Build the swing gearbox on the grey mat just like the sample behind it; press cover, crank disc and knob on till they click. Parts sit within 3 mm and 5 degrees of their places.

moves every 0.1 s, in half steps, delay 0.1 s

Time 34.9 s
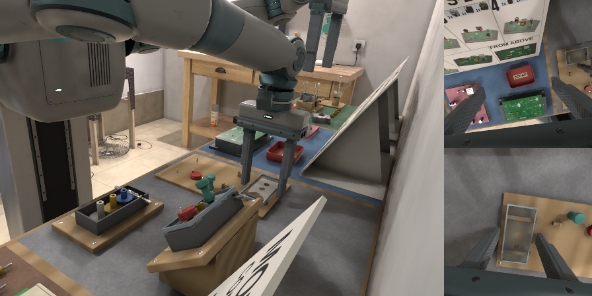C522 R527582394500600499415500552066e463495341 L560525445500600500443500418128e542487523

hold
R496498500
hold
hold
hold
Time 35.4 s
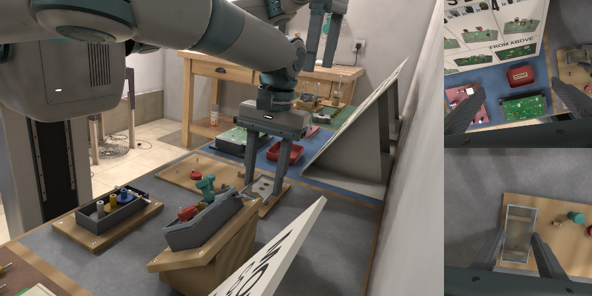C522 R527582394500600499415500552054e463495341 L560525445500600500443500418128e542487523

R498484499501500503500
R494466500503500503500
R481446494504500506500
R461438489505500509500
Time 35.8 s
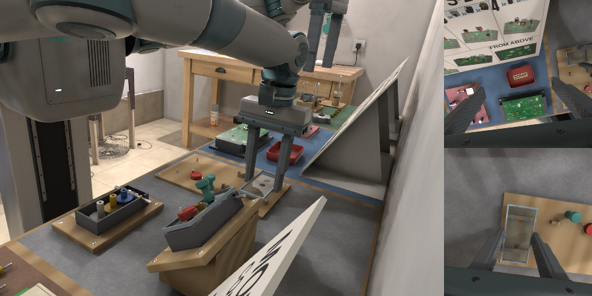C522 R526579394498600500415498552054e463495341 L560525445500600500443500418128e542487523

R434448475505500509500
R407464462505500509500
R389484455507500509500
R383492452506500511500e431490424
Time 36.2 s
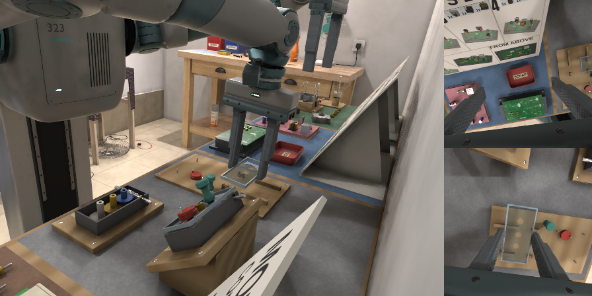C522 R514571389494600503415493552054e456490334 L560525445500600500442500418128e542487523

R381496452506500511500
R381498453504500510500
R381498453504500510500
R381498453504500510500
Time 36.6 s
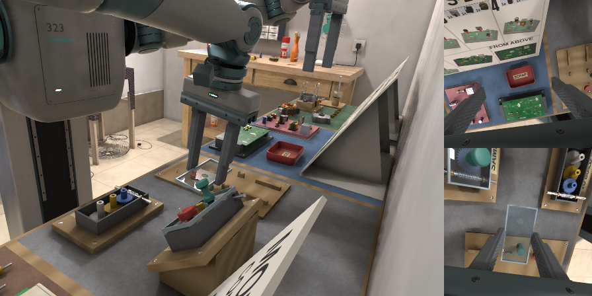C522 R494570381489599507415487551054e443488320 L560525445500600500443500418128e542487523

R379498453506500511500
R381498453506500511500e410504440
R388498456504500510500
R402500460504500510500
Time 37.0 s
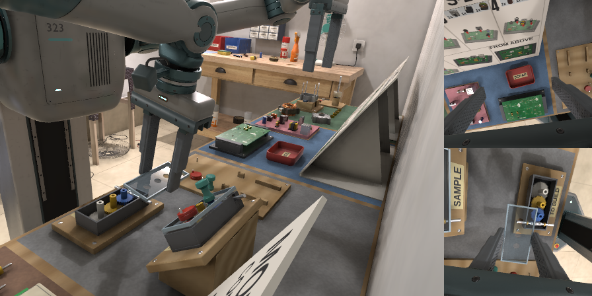C522 R473570373483598510416481551054e427488308 L560525445500600500443500418128e542487523

R420504469504500510500
R441508476
R464506487502500505500
hold
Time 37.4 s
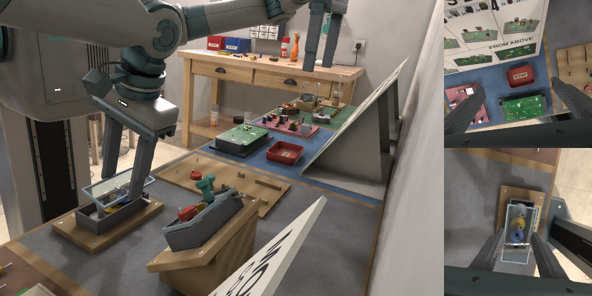C522 R460571367479597512417475550054e415490301 L560525445500600500443500418128e542487523

hold
hold
hold
hold
R498508499
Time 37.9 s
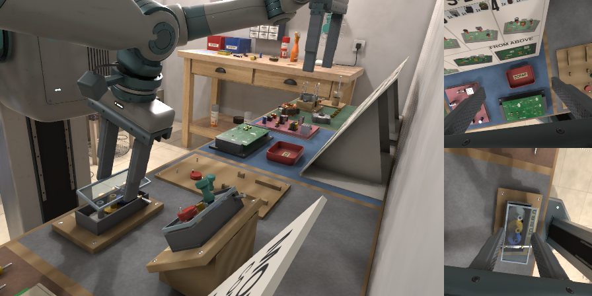C522 R459571367478597513417474550054e414490301 L560525445500600500443500418128e542487523

R498518499
R496520498
R496514498
R495508496
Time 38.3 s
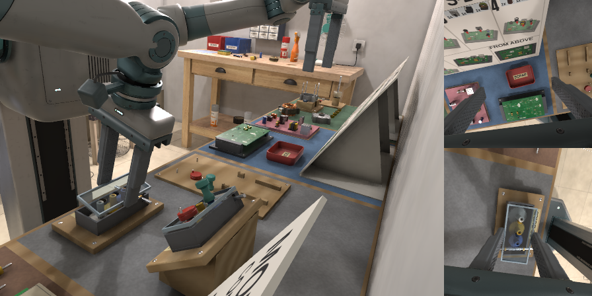C522 R459574367478597513417474550054e414492301 L560525445500600500442500418128e542487523

R493504495
R491504494
R489504495
R490502498
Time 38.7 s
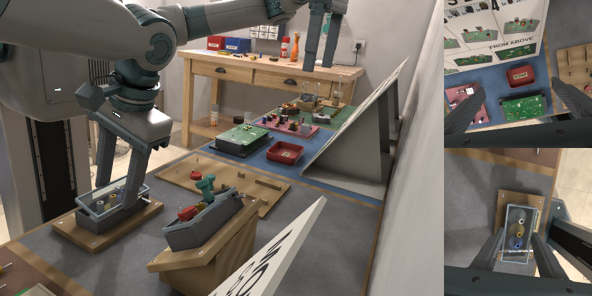C522 R459574366478597513417474550054e413493300 L560525445500600500443500418128e542487523

R490502503
R490502504498500499500
R491504505498500495500
R494504504493500486500e497488503
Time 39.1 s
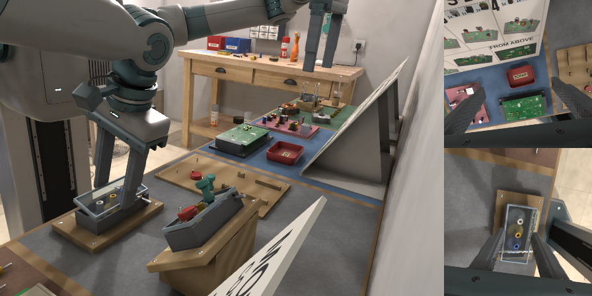C522 R458575366479597512417476550054e413493300 L560525445500600500443500418128e542487523

R496504505486500477500
R499504502482500471500
R500504500482500469500
R500502500489500480500
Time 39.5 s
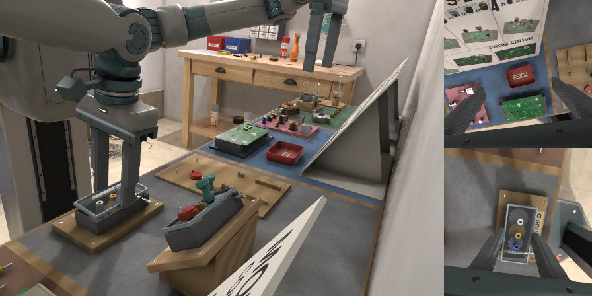C522 R458576367493600503415493552054e411490300 L560525445500600500442500418128e542487523

hold
hold
hold
hold
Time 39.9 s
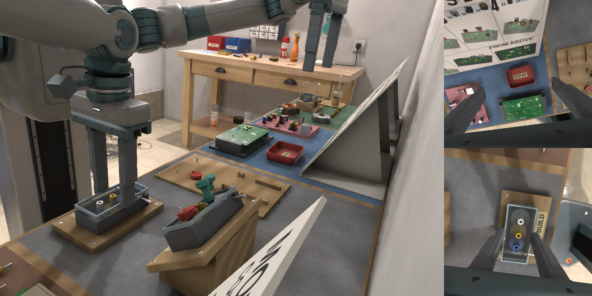C522 R458576367499600499415500552054e411489300 L560525445500600500442500418128e542487523

R497506501
R497514501
R497518501
R497516501
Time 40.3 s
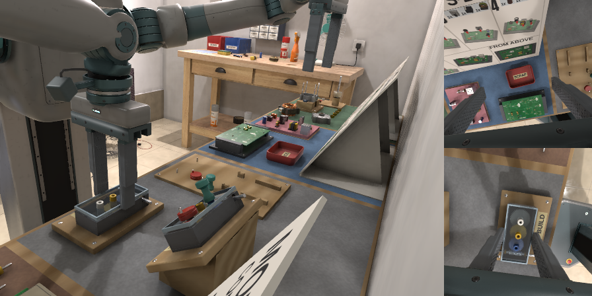C522 R458577367500600499415500552054e411489300 L560525445500600500442500418128e542487523

R499518502
hold
R499510502
R499504502
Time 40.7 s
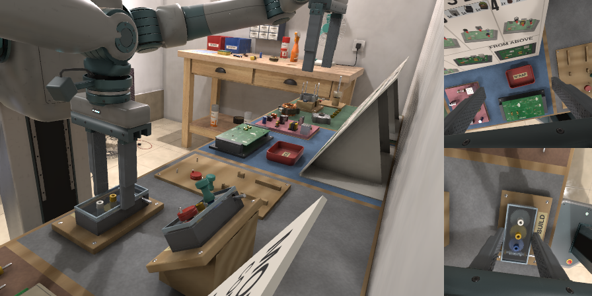C522 R458577367500600499415500552054e411490300 L560525445500600500442500418128e542487523

hold
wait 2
R499500502
R499496502
R499494502
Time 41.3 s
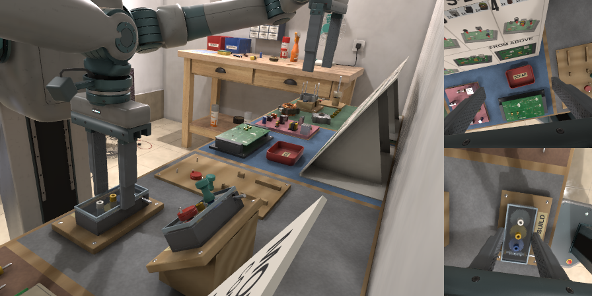C522 R458577367500600499415500552054e411490300 L560525445500600500443500418128e542487523

hold
hold
R499494502501500498514
R499494502501500498510
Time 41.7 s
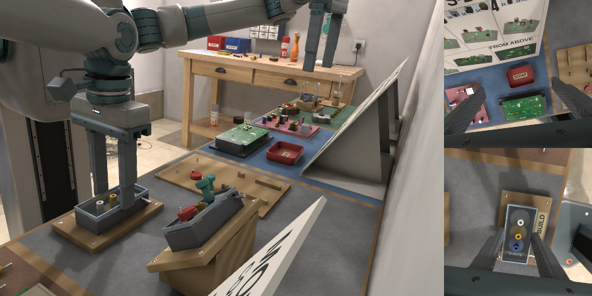C522 R458577367500600499415500552054e411489300 L560525445500600500443500418128e542487523

hold
hold
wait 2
R497486501500490500500
R500474504500480500500
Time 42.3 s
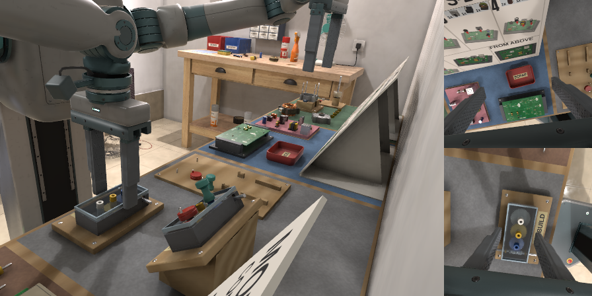C522 R458576367500600499415501552064e411489300 L560525445500600500443500418128e542487523

R512468518500470500500e518476514
R526470537500464500500
R544480557500458500500
R556488570500456500478
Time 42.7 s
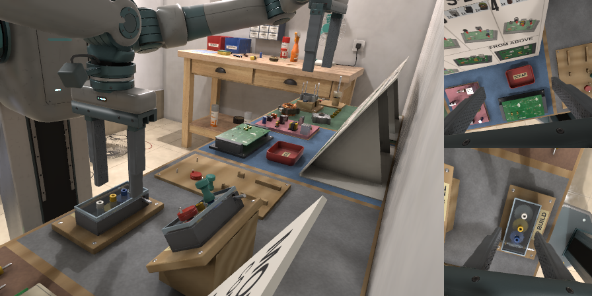C522 R460572369500600499407501538064e413486302 L560525445500600500443500418128e542487523

R561496577502456501500
R562498581502458501500e597500559
R562498581500458500500e595500565
R562498581501458498500e588502566
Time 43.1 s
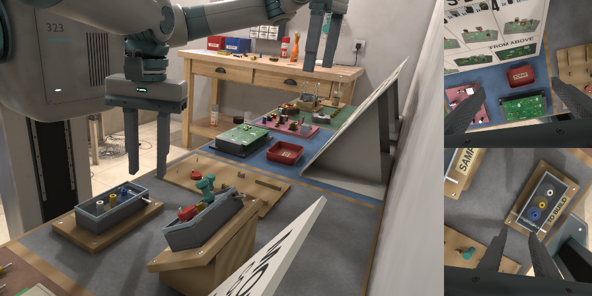C522 R471570382499600500401499512042e430485311 L560525445500600500443500418128e542487523

R562500581501458498500e583510566
R561502579501458498500e577512566
R557506573501456498500e569518563
R550510563501458498500e559520557
